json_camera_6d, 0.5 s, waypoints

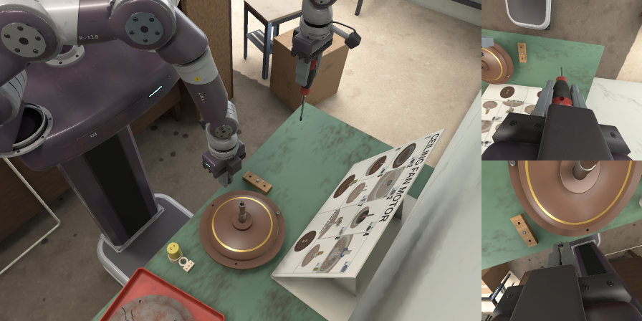R -39 48 939, 1 60 80, -74 54 -40, 7. L 162 -209 900, 0 60 80, 67 -59 45, 33. Base. Camera 865, 0 -60 -80
{"right": {"position": [-0.039, 0.048, 0.939], "rotation": [0.672, 0.591, -0.445, -0.740, 0.541, -0.399], "gripper": 0.007}, "left": {"position": [0.162, -0.209, 0.900], "rotation": [-0.744, -0.533, 0.403, 0.668, -0.594, 0.449], "gripper": 0.033}, "base": [0.000, 0.000, 0.000]}

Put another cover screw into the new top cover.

{"right": {"position": [-0.077, 0.087, 0.918], "rotation": [0.784, 0.498, -0.371, -0.621, 0.628, -0.470], "gripper": 0.000}, "left": {"position": [0.162, -0.209, 0.899], "rotation": [-0.744, -0.533, 0.403, 0.668, -0.594, 0.449], "gripper": 0.023}, "base": [0.000, 0.000, 0.000]}
